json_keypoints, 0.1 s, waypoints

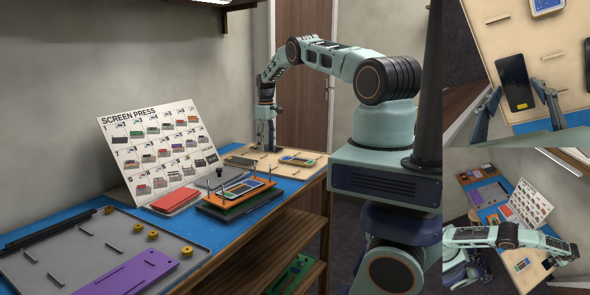R 582 -402 29, 0 0 -100, 1 100 0, 77. Base. Camera -134 818 430, 60 -75 -28, -79 -61 -5
{"arm": {"points": [581.5, -402.6, 148.8, 581.3, -450.7, 28.8, 582.5, -354.2, 28.9]}, "base": [0.0, 0.0, 0.000]}

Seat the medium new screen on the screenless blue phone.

{"arm": {"points": [581.6, -402.5, 148.8, 581.0, -443.2, 28.8, 582.7, -361.7, 28.9]}, "base": [0.1, -0.1, 0.000]}
